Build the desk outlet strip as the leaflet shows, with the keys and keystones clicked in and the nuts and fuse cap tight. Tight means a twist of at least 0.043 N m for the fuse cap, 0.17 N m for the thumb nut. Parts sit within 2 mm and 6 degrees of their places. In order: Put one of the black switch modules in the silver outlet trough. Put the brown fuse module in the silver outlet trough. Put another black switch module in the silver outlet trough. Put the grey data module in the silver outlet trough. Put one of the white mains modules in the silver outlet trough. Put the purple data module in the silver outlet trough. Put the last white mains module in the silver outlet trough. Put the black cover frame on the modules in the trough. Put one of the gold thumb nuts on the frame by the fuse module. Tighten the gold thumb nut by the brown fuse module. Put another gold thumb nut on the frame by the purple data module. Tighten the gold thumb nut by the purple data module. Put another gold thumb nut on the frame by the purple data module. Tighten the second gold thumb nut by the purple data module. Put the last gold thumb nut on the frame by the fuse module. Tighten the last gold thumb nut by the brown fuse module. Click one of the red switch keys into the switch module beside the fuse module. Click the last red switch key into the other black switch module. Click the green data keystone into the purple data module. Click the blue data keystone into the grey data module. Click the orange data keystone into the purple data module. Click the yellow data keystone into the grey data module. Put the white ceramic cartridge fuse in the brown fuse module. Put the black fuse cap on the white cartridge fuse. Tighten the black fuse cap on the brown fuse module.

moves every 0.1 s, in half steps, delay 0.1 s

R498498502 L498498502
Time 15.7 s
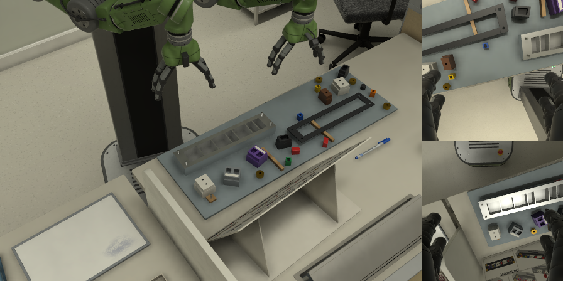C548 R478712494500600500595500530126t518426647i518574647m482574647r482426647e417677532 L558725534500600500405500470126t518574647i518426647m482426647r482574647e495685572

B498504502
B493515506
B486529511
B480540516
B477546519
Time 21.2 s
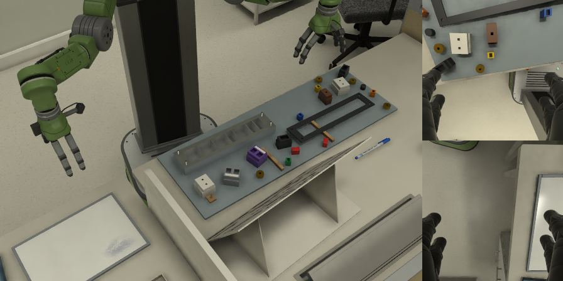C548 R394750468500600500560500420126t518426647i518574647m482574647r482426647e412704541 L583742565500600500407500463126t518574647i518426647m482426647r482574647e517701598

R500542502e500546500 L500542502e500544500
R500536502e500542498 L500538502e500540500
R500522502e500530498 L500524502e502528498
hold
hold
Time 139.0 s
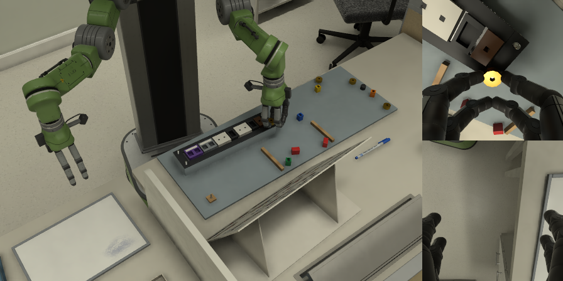C548 R394757468500600500560500420126t518426647i518574647m482574647r482426647e412710542 L545763510511599492560500580019t519517646i518482646m482494643r482506644e514713588

L504500509500438500500t500502500i500498500m500498500r500502500
L507500516500386500500
L504498517500374500500
L502498519500372500500
L498498518500372500500t500498501i500502500m500493503r500507503
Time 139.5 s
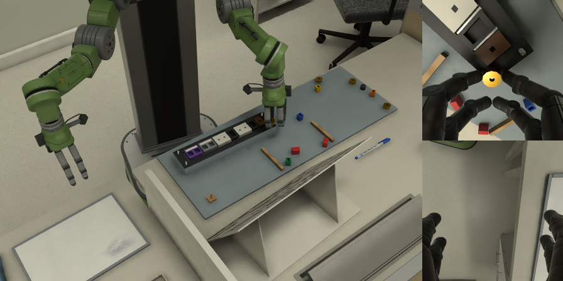C548 R394757468500600500559500420126t518426647i518574647m482574647r482426647e412710542 L545764513514599498511500599023t519519646i518480647m482492643r482508644e514710587

L494500517500374500500t500499500i500502499m500496502r500505502
L493500515500390500500t500495498i500509497m500503499r500496499
L499498506500474500500t500490496i500516494m500514495r500486494
L505498495500564500500t500488495i500519492m500517492r500482492
L507498489500614500500i500518493m500512494r500487494
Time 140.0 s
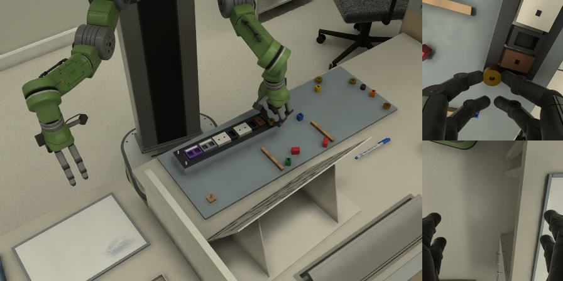C548 R394757468500600500560500420126t518426647i518574647m482574647r482426647e412710542 L544764516510599510431500573018t519516646i518482646m482492644r482507644e515703584

L505498487500626500500t499488496i500519493m500512495r500488495
L499498485500628500500t499489496i500518493
L497498485498628500500t500492497i500514495m500509496r500491496
L492498488498626502500t501497499i500505499m500503499r500497499
L492498490500610502500t501500500i500499500m500500499r500500499
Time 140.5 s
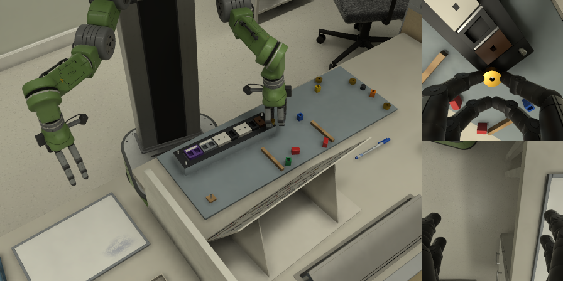C548 R394757468500600500560500420126t518426647i518574647m482574647r482426647e412710542 L545764512513599496531500595017t518516646i518483646m482494644r482505644e514710587

L496500499500528500500t500501500i500499500m500499500r500501500
L504500509500436500500t500502499i500498499m500498499r500502499
L505500515500386500500
L504498517500374500500
L502498517500374500500
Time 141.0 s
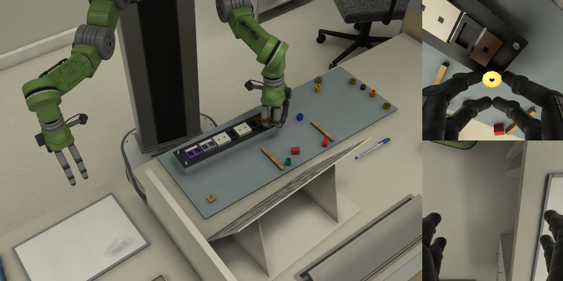C548 R394757468500600500559500420126t518426647i518574647m482574647r482426647e412710542 L545764512513599497522500598023t519518645i518480646m482492643r482508643e514708587

L500498518500374500500t499500501i500501501m500493503r500508503
L494498517500374500500t499498501i500502501
L493498515500388500500i500503501m500494503r500506503
L497498503500472500500t500501500i500501500m500498501
L505500495500564500500t500496498i500507497m500507498r500493498
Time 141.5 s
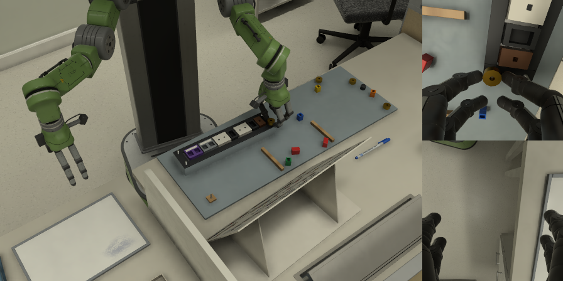C548 R394757468500600500560500420126t518426647i518574647m482574647r482426647e412710542 L544764516510599509432500573022t518518646i518480647m482486646r482515646e515702584

L507500489500616500500t500491496i500514494m500515494r500485494
L505500487500626500500t500487495i500518492m500518492r500482492
L501498486500626500500t500489496i500517493
L499498485498626500500t500491497i500513496m500508497r500492497
L495498487498626500500t500497499i500504499m500502499r500498499
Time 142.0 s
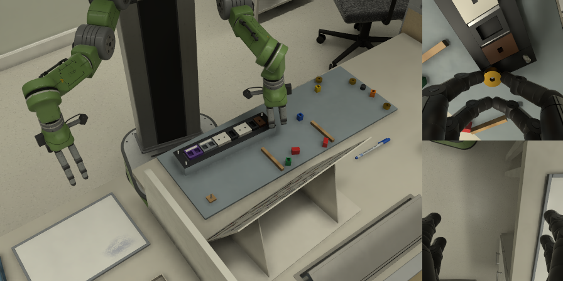C548 R394757468500600500560500420126t518426647i518574647m482574647r482426647e412710542 L545764512513599498520500598017t518516645i518483645m482494643r482506643e514708587

L492498490500618500500t500501500i500499500m500499500r500501500
L493500494500578500500t500502500i500498500m500498500r500502500
L496500499500532500500
hold
hold
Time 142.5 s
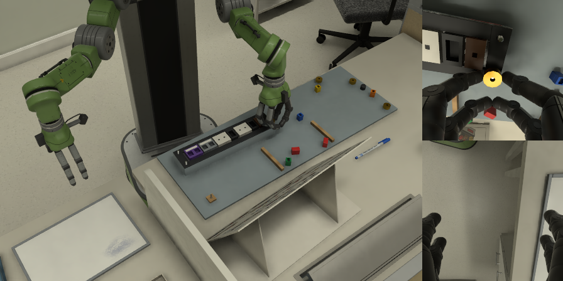C548 R394757468500600500559500420126t518426647i518574647m482574647r482426647e412710542 L544764510509599489577500564022t518518646i518481646m482492643r482508643e514711589

L505498507500450500500
L510498512500402500500
L509498514500378500500t500499500
L505498515500376500500t500498500
L502498519500374500500e504484482
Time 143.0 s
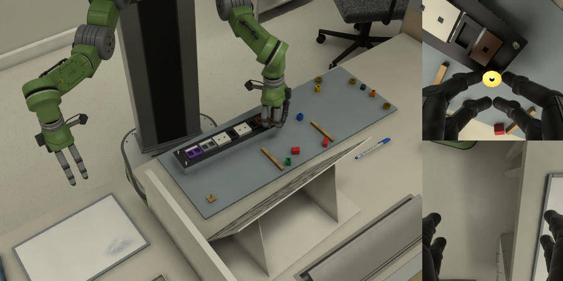C548 R394757468500600500559500420126t518426647i518574647m482574647r482426647e412710542 L545764512513599497522500597022t518518646i518480646m482492643r482508643e514707587

L498498518500374500500t500500501i500501501m500492504r500507504e504490482
L494500517500374500500t500502501i500503501e506496481
L493500513500392500500t500498499i500504499m500499501r500501501e506496483
L499500504500474500500t500491497i500512496m500511496r500489496e501508494
L505498495500562500500t500486495i500518493m500519492r500481492
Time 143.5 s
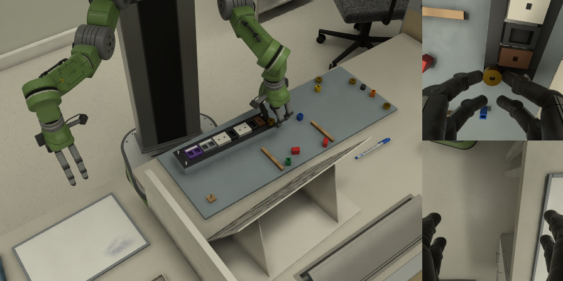C548 R394757468500600500559500420126t518426647i518574647m482574647r482426647e412710542 L544764516510599509433500574021t518518646i518481647m482486646r482513646e515705583

L507498489500612500500i500517493m500516492r500484492
L505498487498624500500t500487495i500517493m500512494r500488494
L501498486498626500500t500489496i500515494m500510496r500490496
L497498485500626500500t500492497i500511496m500507497r500493497
L493498486500626500500t500498499i500504499m500502499r500498499
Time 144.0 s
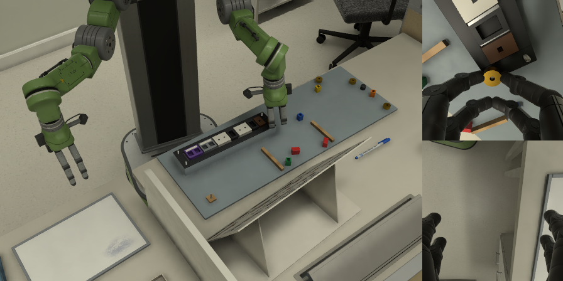C548 R394757468500600500560500420126t518426647i518574647m482574647r482426647e412710542 L546764512513599498509500600017t518516646i518483646m482494643r482505643e514711586

L492498490500610500500t500501500i500499500m500500499r500500499
Re500498500 L498498500498528500500t500501500i500499500m500499500r500501500e500512502
L504500509500438500500t500502500i500498500m500498500r500502500
L507500516500386500500
L504500517500376500500
